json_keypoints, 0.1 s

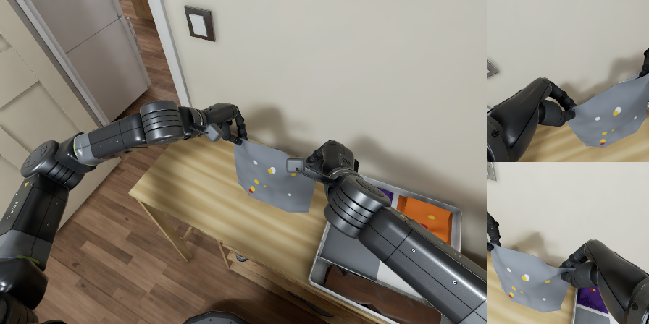R 547 -75 1112, 22 43 -88, 97 -2 24, 0, tips 14 39 125, 25 50 126, 5 49 127, -10 43 56, -22 42 51. L 551 112 1112, 22 -30 -93, -97 2 -24, 0, tips 15 -38 125, 25 -49 125, 8 -53 127, -10 -43 56, -22 -42 51. Base. Camera 182 -123 1613, 50 31 -81, 47 -88 -5
{"right": {"points": [520.5, -126.2, 1217.5, 537.3, -75.0, 1109.8, 556.7, -75.4, 1114.5], "thumb": [13.8, 39.3, 125.2], "index": [24.7, 49.7, 125.6], "middle": [4.6, 48.9, 126.6], "ring": [-10.4, 42.5, 56.0], "little": [-21.8, 41.6, 51.1]}, "left": {"points": [524.4, 148.2, 1223.3, 540.9, 112.6, 1109.5, 560.3, 112.2, 1114.2], "thumb": [14.6, -38.4, 125.3], "index": [24.9, -49.2, 125.3], "middle": [8.1, -52.8, 126.6], "ring": [-9.9, -43.1, 56.0], "little": [-21.8, -42.1, 51.1]}, "base": [0.0, 0.0, 0.000]}

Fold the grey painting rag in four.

{"right": {"points": [548.0, -126.0, 1219.6, 565.2, -76.4, 1111.2, 584.7, -76.7, 1116.0], "thumb": [16.8, 57.1, 119.0], "index": [21.8, 42.0, 122.9], "middle": [4.9, 39.5, 121.4], "ring": [-10.7, 42.9, 55.8], "little": [-21.2, 40.9, 51.4]}, "left": {"points": [551.8, 147.8, 1224.2, 569.4, 113.5, 1110.1, 588.8, 113.2, 1114.9], "thumb": [16.1, -58.0, 118.1], "index": [21.7, -41.0, 121.8], "middle": [6.0, -43.0, 121.3], "ring": [-10.1, -43.0, 55.8], "little": [-21.3, -41.6, 51.5]}}
